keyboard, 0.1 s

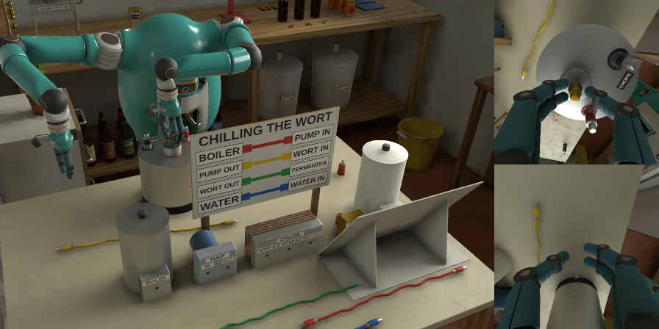R -524 904 1325, 0 100 0, -49 0 87, 21, tips 0 -20 146, 12 19 147, -12 18 146. L -223 852 1446, 0 100 0, -67 0 75, 24, tips 0 21 146, 12 -20 146, -12 -20 147. Base. Camera 1877, 1 55 84, 100 -2 0

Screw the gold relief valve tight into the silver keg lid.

L> q11 x1
